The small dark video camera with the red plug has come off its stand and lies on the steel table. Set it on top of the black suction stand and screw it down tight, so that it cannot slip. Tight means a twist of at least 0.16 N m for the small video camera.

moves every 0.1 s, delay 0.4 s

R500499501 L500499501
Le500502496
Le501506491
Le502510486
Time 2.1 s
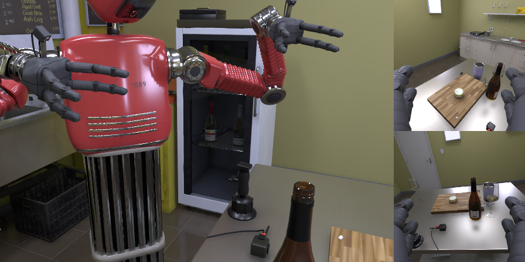C519 R455532396592522469466511407126t518426647i518574647m482574647r482426647e343577417 L569512457529520406404500470126t518574647i518426647m482426647r482574647e571560563

Le503513483
Le502512481
Le502512481
Le501511480
Le501512478
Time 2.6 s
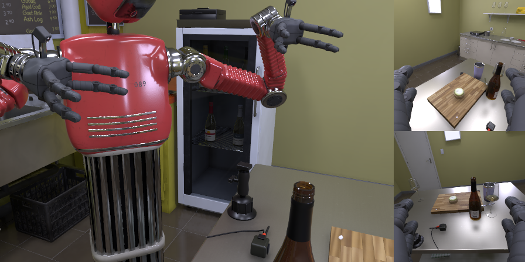C519 R455532396592522469466511407126t518426647i518574647m482574647r482426647e343577417 L569512457529520406404500471126t518574647i518426647m482426647r482574647e572564558

Le501512477
Le501512476
Le500511474
Le499511472
Le498510471
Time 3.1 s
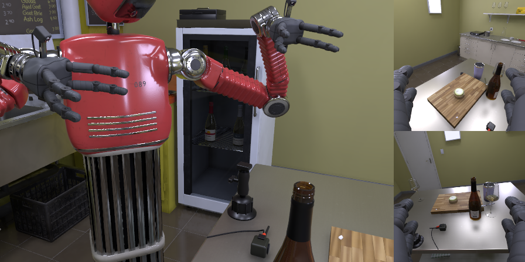C519 R455532396592522469466511407126t518426647i518574647m482574647r482426647e343577417 L569512457529520406404500471126t518574647i518426647m482426647r482574647e573570548

Le497510470
Le497509469
Le497506476
hold
hold
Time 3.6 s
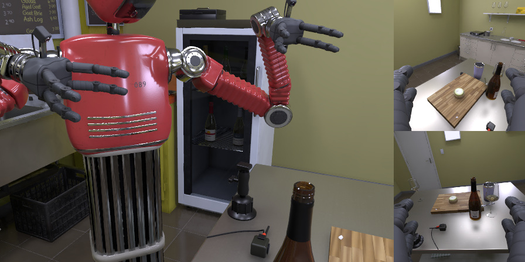C519 R455532396592522469466511407126t518426647i518574647m482574647r482426647e343577417 L569512457529520406404500471126t518574647i518426647m482426647r482574647e572576533

hold
L502503488505500497500t500497500i500503500m500503500r500497500
L502510474511500494500t500496501i500506502m500506502r500494502
L496520463516500492500t500483505i500526506m500526506r500474506
L488528460519500492500t500499500i500501500m500501500r500499500e517462513
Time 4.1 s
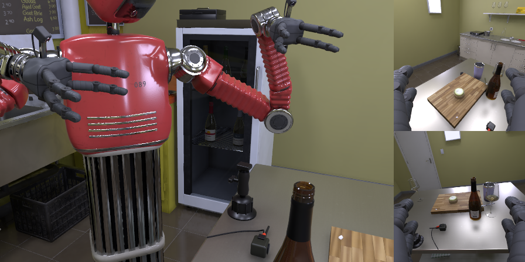C519 R455532396592522469466511407126t518426647i518574647m482574647r482426647e343577417 L569512457529520406404500471126t518574647i518426647m482426647r482574647e571578527

L482534463520501492500t500499498i500499497m500499497r500501497
L479537470519502493500t500500497i500496496m500496496r500504496e510473491
L474540476519503494500t500493499i500505498m500505498r500495498e504488474
L471542479519504496500t500491499i500508499m500508499r500492499e500496466
L470545482521505496500t500490500i500510500m500510500r500490500e501492470
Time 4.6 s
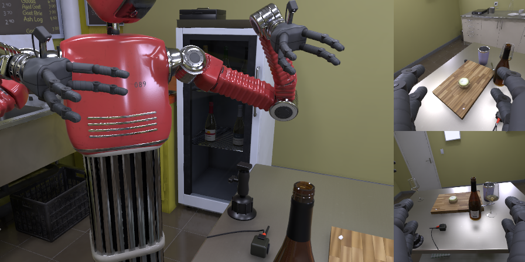C519 R455532396592522468466511407126t518426647i518574647m482574647r482426647e343577417 L566524440533541415406520473114t518567648i518436649m482436649r482564649e578563532

L472546485521506497500t500491500i500510500m500510500r500490500e501487475
L476546483522507498500t500494500i500511500m500511500r500489500e501485475
L479548478524508500500t500495500i500511500m500511500r500489500e497490468
L482548475525509502500t500495500i500505500m500505500r500495500e494495465
L483549475525510503500t500493500i500505500m500505500r500495500e492495465
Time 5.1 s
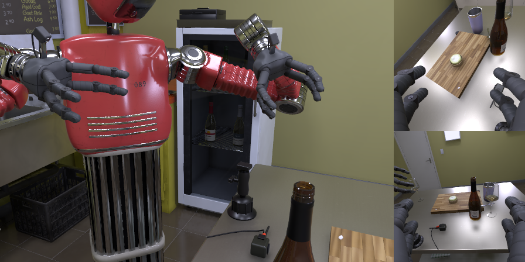C519 R455532396592522468466511407126t518426647i518574647m482574647r482426647e343577417 L552547430532565431407535490090t518553647i518447647m482447647r482553647e579557518

L485548477524510505500t500492500i500504500m500504500r500496500e490499467
L486548478524510506500t500496500i500513499m500513499r500487499e489498467
L487549479524511508500t500501500i500501500m500501500r500499500e487503468
L489549479523511510500t500499500i500499500m500499500r500501500e483510468
L490545483520508511500t500498500e481514471
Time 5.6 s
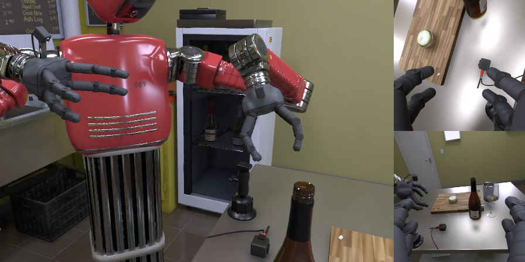C519 R455532396592522469466511407126t518426647i518574647m482574647r482426647e343577417 L543574418521590461407530519070t518544647i518458647m482458647r482542647e576554501

L492536488516505509500
R499498501 L495521494509502505500
L498507498503501502500
hold
hold
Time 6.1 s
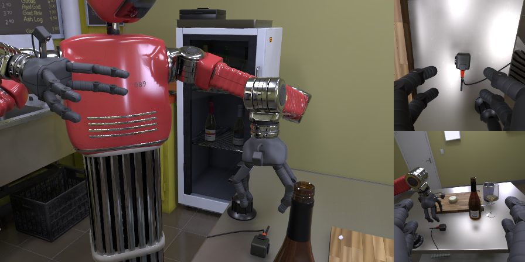C519 R455532396592522469466511407126t518426647i518574647m482574647r482426647e343576417 L537598410502600497409503540065t518541647i518460647m482460647r482540647e567558485

hold
hold
L500497501
L500496501
hold
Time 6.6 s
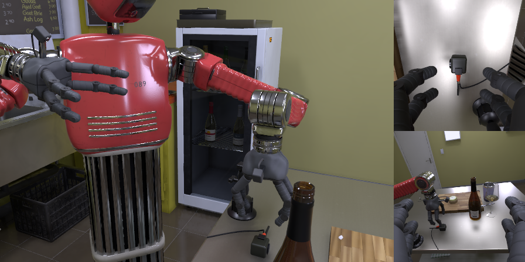C519 R455532396592522469466511407126t518426647i518574647m482574647r482426647e343576417 L536601409500600500409500541065t518541647i518460647m482460647r482540647e566559484

hold
hold
L500505500t500498500i500502500m500502500r500498500
L500512500t500495500i500505500m500505500r500495500
L500520500t500497500
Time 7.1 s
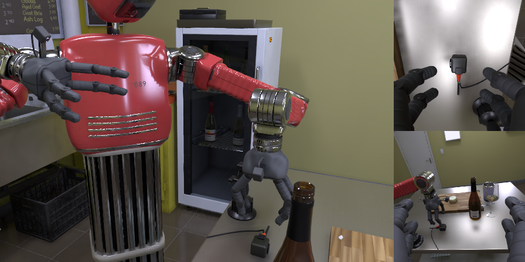C519 R455532396592522469466511407126t518426647i518574647m482574647r482426647e343576417 L536600409500600500409500541065t518541647i518460647m482460647r482540647e566559484

L500523499t500485497i500522496m500522496r500478496
L499525499t500498500i500501500m500501500r500499500
L499525500
L500522501
L500517501t500498500i500502500m500502500r500498500
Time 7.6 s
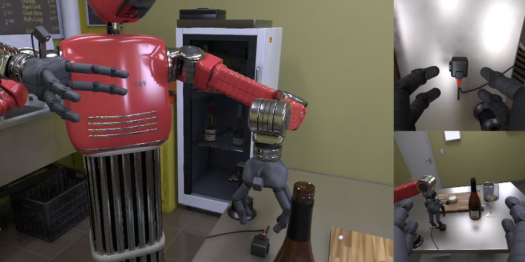C519 R455532396592522469466511407126t518426647i518574647m482574647r482426647e343576417 L536608409500600500409500541050t518534646i518468646m482468646r482532646e565562484

L500511501t500493500i500509500m500509500r500491500
L500507501t500490500i500512500m500512500r500488500
L500504500t500495500i500503500m500503500r500497500
L500502500t500490497i500514496m500514496r500486496
L500501501t500478491i500530487m500530487r500469487
